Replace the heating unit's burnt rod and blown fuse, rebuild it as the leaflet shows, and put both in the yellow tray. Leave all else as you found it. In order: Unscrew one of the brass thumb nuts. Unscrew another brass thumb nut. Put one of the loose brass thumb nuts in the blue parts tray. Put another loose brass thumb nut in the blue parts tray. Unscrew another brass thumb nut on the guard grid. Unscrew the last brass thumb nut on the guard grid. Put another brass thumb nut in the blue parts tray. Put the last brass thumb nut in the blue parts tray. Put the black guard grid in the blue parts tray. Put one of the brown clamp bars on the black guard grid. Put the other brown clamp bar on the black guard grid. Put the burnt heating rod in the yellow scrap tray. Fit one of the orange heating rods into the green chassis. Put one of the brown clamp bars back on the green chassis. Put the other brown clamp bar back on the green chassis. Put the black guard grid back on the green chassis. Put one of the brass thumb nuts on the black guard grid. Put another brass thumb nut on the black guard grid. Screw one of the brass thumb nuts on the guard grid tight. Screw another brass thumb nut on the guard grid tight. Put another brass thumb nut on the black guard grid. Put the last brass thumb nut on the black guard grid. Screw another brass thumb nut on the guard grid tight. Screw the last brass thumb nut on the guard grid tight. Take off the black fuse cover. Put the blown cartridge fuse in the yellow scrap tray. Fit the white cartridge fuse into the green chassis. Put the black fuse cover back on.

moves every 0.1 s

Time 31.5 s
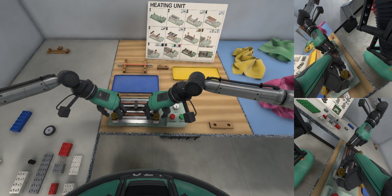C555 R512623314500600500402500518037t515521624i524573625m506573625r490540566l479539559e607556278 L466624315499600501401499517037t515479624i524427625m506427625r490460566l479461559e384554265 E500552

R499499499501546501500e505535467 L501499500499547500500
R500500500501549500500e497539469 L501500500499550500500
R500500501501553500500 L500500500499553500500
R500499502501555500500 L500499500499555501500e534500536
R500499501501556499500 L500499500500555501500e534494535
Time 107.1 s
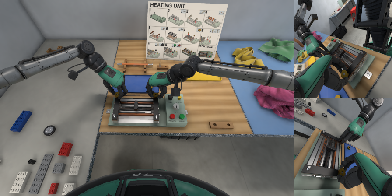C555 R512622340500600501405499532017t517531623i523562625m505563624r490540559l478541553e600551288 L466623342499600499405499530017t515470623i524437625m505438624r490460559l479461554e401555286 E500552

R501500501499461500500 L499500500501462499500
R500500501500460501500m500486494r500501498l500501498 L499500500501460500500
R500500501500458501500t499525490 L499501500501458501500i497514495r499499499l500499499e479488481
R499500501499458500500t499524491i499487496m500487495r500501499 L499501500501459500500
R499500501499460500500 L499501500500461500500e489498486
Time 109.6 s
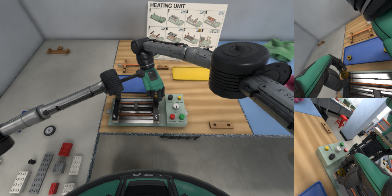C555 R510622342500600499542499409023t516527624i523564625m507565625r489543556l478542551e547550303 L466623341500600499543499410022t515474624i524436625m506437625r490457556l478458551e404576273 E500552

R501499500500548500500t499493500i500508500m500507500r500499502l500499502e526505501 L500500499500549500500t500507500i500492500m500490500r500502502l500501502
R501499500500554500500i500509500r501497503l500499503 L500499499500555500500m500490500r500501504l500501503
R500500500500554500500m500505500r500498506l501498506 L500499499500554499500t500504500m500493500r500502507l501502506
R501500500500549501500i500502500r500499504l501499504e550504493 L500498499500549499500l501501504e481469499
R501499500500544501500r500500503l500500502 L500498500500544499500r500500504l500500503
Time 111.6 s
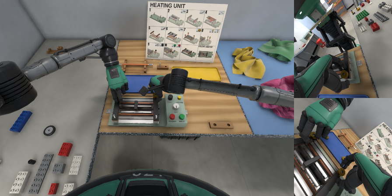C555 R511622340499600501477499597038t515520624i524573625m507573625r490540566l479539559e596561285 L467623342501600501476499597037t515479624i524428625m506427625r490460566l479461560e423556298 E500552

R499500500500556499500 L499499500500555501500
R499500500500556498500e452521513 L500499500500555501500e518483510
R500500498500541498500 L500500499500541502500
R500500498500519498500 L499499500500519502500
hold
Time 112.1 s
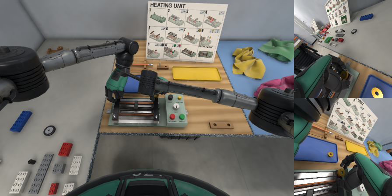C555 R510622340500600502553499585038t515520624i524573625m507573625r490540566l479539559e579570290 L467623341500600500551500586037t515479624i524428625m506427625r490460566l479461560e432550302 E500552

hold
hold
R500499500499499500500t500506500i500495500m500494500 L500500500500499500500t500494500i499506500m500506500
R500499500499498500500t500511500i500489500m500490500 L500499500500498500500t500490500i499510500m500511500
R500499500500497500500t501507499i500497500m500497499r500500499 L501499499500498500500t500493499i499503500m500503500r500500499
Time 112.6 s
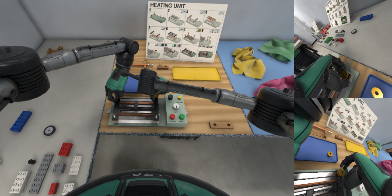C555 R510622340501600500552499585028t515525624i524568625m507567625r490540566l479539559e579570290 L467623341500600500551500586027t515474624i523433625m506432625r490460566l479461560e432550302 E500552

Rt500499500i500499500m500499500r500501500 L501500499500498500500t499500500i500501500m500501500r500499500
R500500500500498500500t500498500i500497500m500497500 L500500499500497500500i500503500m500503500
R499500500500494500500t501509498i499494499m500495499r500500499l500500499 L500499500500494500500t500489497i500507498m500507498r500500499l500500499
R499500500500475500500t502522494i499489497m499490496r500500497l500500498 L500500500501476500500t502477493i499512497m500511496r500500497l501500497e496501499
R500499500500456500500t503530489i498487495m499487494l501500497 L500500500501456500500t504469489i498514495m499513494
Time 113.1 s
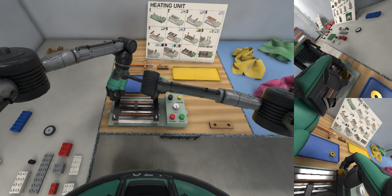C555 R510622340501600501542499591020t515529624i523563625m507564625r490540565l479539559e583568290 L467623341500600500542500591020t515472624i524437625m506437624r490460565l478461559e432551302 E500552

R501499500500447500500t502527490r500500497e543477489 L499499500500446500500t504472489r500500497l501499497
R501499500500445501500t501528490i498487496m500487495r500500497l501501497 L499499500500444499500t505471489i497515495m500512495r500500497l501499497
R501499500500445501500 L499499499500445499500e460507484
R501500499500447501500t500527489r500500497l500500498e521470499 L499499499500447499500t505472489r500500497l500500498
R501500500500453501500i498488496r500500497l500500498 L499499500500454499500t505474490m499511496l500500498
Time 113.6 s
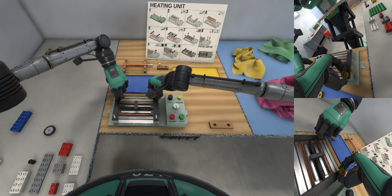C555 R511622339501600500440500580017t517531624i523562625m506563625r490540560l479540554e600555286 L467623342499600501439499579017t513470624i523437625m507438624r490460560l479460554e415555295 E500552

R501500500500460501500t500523491i499489496m499488495l500500498 L499499500500460499500t506476492i498512496m499509497r500499497l500500498
R501500500500464501500t499520493i499490497m499489496r500501498l500501498 L500500499500463499500t505480493i499511496m499508497l500499498
R501500501500465501500r500501498 L500500499500464500500t504482494i499510497m500507497r500499498e471497479
R501500501500464500500t499519493i498491497m500490496l500501499 L499500499500464500500t503484495m500506498r499499498
R500500501499464500500t498518494i498492497r499501499l500501499e484506510 L499500499500464499500t503483495l500499499
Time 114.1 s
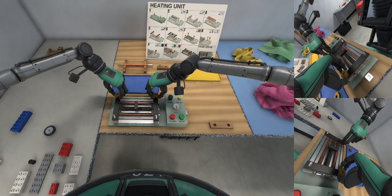C555 R512622340500600501402500522017t517531624i524562625m506564625r490541557l479541552e598549290 L466623342498600500402499520017t515470624i524436625m506438625r490459557l479459552e399555284 E500552

R500500501499462500500t498517494 L499500499500462499500r500499499
R500500501500458501500t498519494i499491497r500501499e472507515 L499500500500459500500m500507497r500498499
R500500501500456501500t499521492i499490497m499488495r500502499 L499500500501457501500
R500500501499458500500t500524491i498489496m499487495 L500500499501459500500t502482494i498512496
R499500501499461500500 L500500498500461499500e491506485
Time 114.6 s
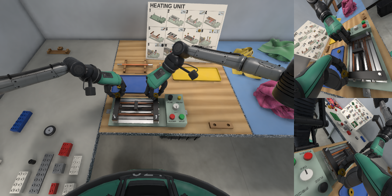C555 R512622341499600500411499455017t516531624i524562625m506564625r490543556l478542551e583553297 L466623342498600499412498453017t516470624i524436625m506438625r490457556l478458551e388552274 E500552

R499500501500460500500m500487494 L501501498500461500500e497522483
R499500500500456499500t500525490i498488496 L501501499500457501500t503481494m500508497e504532484
R499500500500452499500 L500500499501452501500i497512496
R498500500500449499500 L500500500501448500500t504480493m500508496
R498500500500446499500e449492504 L500500500501446501500
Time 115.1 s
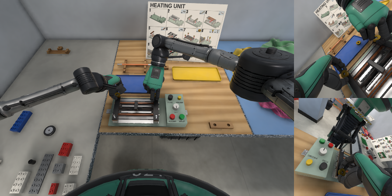C555 R511622342499600499482499402017t516531624i523562625m506564625r490543556l478542551e559552303 L466623341501600498483498401017t515470624i524436625m505438624r490457556l478458551e392565269 E500552

R498499500500444499500 L500500500501444501500i498513496m500508497
R498499499500448499500t499524491i499489496 L500500501501448501500t502477492i498514495m500508497
R499498499500467499500 L500498500500467501500t502476491i498515495
R499496499t499523491i499490496m500488495 L501497500i498514495
R499494499t499522492i498491497 L500494500500498501500t503477492
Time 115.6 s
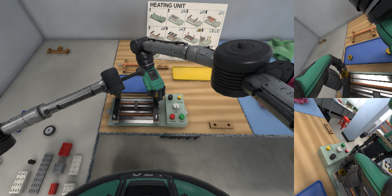C555 R510621342500600499550500413017t514531624i524561624m506564625r490543556l478542551e547548303 L466622341501600499551499414017t515470624i524437625m505439624r490457556l478458551e406576274 E500552

R499492499t499518494i498493498m500489496 L500491500t503479493i497513496m500507497
R499490499t500519493 L500490500t502480493i497512496
R499490499t501520493m499488495 L499491500t502481493m501506497
R500492500t501513496i499496498m499491496 L499492500t502482494i498512496m501506498
R500494500 L500494500t502483495i498511496
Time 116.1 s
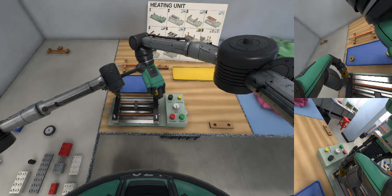C555 R510617342500600500550499413018t513531623i523561625m506565625r490543556l478542551e549546304 L466618341501600499551499414017t515470624i524436625m506438624r490457556l478458551e406575275 E500552

Rt502514496i499495499m499490496 L500496499t502481494i498512496
Rt502517495i499493499m500489496
Rt502518494i499493498
Rt502520494i499491497m500487495 L500500500
R500499500500501500500t502518494i499492497m499488495 L500500501500501500500
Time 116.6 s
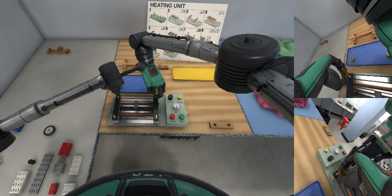C555 R510616342500600499550499413017t514530624i523561625m507564625r490543556l478542551e549546304 L466617341501600499551499414018t515470624i524437625m506438625r490457556l478458551e405575275 E500552

R500499504500508500500 L500500504500505500500e496494502
R499500508500517500500 L500500508500510500500
R497500512500527500500t502518495i499494498m499489496 L499499513500516500500
R497500516500535500500t502520493i499492498m499487495 L498499517500521500500
R497500519500540500500t503523492i498491497m500486494 L498500521500526500500
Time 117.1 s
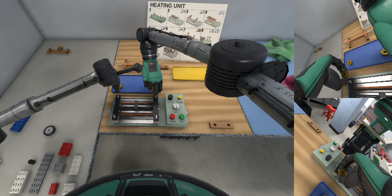C555 R510616347500600499513499401017t514530624i524561625m506564625r490543556l478542551e543548303 L466617347500600499530499405018t515470624i524437625m506438625r490457556l478458551e402571275 E500552

R498500518500541500500t503525491i498490497m500485494 L499499523500528500500
R499500515501535500500t502523492m500486495e497499499 L499499520501525499500
R499500514501529500500t502522492i499491497m499487495e505498500 L499499516501522499500
R500500514501527500500t502519494i499493498m499489496e509500502 L499499515501520500500
R499501516501531500500t502517495i499494498m499490496e525501506 L499500518500523500500
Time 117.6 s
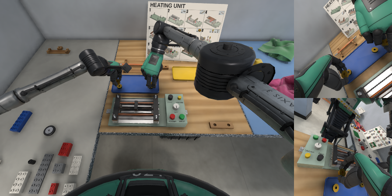C555 R510617355500600499451499413017t514530624i524561625m506564626r490543556l478542551e539548302 L465617357499600499485499401018t515470624i524437625m506438625r490457556l478458551e398566276 E500552

R498501519501537501500t501515495i499495498m500491496e546503507 L498500522500527499500
R498500521500541501500t501514496e552504503 L499499524500529499500
R498499521500543501500t501513496i499495498e551504500 L499499523500529499500
R498499519501541500500t501515495i499494498m500490495 L499499520501526499500
R497498517501539501500t501519494i499493498m499489495 L499499517501522499500
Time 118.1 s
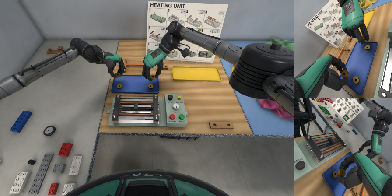C555 R509617364500600499407500463018t515530624i524561625m506564625r490543556l478542551e563550303 L464618368499600499442498419018t515470624i524437625m507438625r490457556l478458551e401561282 E500552

R497500515501534501500t502521493i498492498m499488495 L499501515500519500500
R499501513501529501500t502524491i498491497m499487494 L499503514500519500500
R499502512501526500500t502523492e518496497 L498509514500518500500
R499504512501526500500m500487495e513494498 L498517513501516500500
R499508512501525500500t502522492e508496499 L499522508501510500500
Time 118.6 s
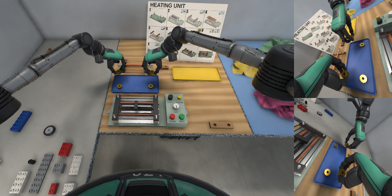C555 R508618372499600500404500527017t515530624i523561625m506564625r490543556l478542551e574549301 L464622377499600499415499447018t515470624i524437625m507438625r490457556l478458551e412562290 E500552

R499514511501525500500e503499499 L500524503501504500500
R499523507500518500500t502520493i499493498m499488495e496506500 L500523500
R499530504500509500500t501519494e489513499 L501517499t504481494m499507497
R499530501t501518494m499489495e488516498 L500514499500500500500
R500521500501501500500t501517495i499493498e492512498 L500508500
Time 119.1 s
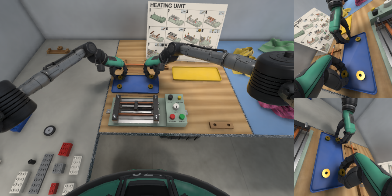C555 R507630376499600500414500552017t515530624i524561625m506564625r490543556l478542551e571553301 L464633378500600499413499450017t516470624i524437625m506439625r490457556l478458551e418566291 E500552

R500514499t501516495i499494498m500489496e495507498 L500505500t503480493i498513496
R500509499t500511497i499497499m500492497 L500505500t502479493
R499505499
L500501499t502480493
Rt501515496i499495499m500491497 L500500500
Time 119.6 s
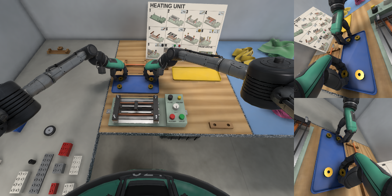C555 R507635376499600500415499552018t515529624i523561625m506564625r490543556l478542551e569556301 L464635378500600500413500450017t516470624i524436625m505439625r490457556l478458551e419566291 E500552

Rt501519494i499493498m500490496
Lt501483495i497512496m500506498
Rt500509498i500497499m500495498 Lt500492498i499505498m500503499
Rt500499500i500501500m499500500 Lt500501500i501500500m500500499
Rt500499500i500502500m500501500 Li501499500m500499500
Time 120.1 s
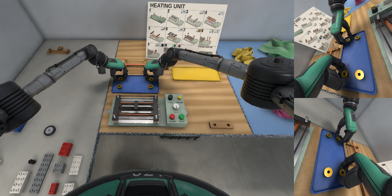C555 R507635376499600501415499552019t515529624i524561625m506564625r490543556l478542551e569556301 L464635378500600500413500450019t516471624i525436625m505438625r490457556l478458551e420566291 E500552

Rt500498500i500503500m500502500 Lt500501500i500498500m500498500
Rt500498500i500503500m500503500 Lt500501500i499498500m500498500
Rt500496500i500504500m500504500 Lt500503500i499496500m500496500
Rt500492500i500508500m500507500r500498504l500500503 Lt500507500i499494500m500492500r500502504l500501504
Rt500491500m500505500r500499503l500499503 Lt500506500l500501503
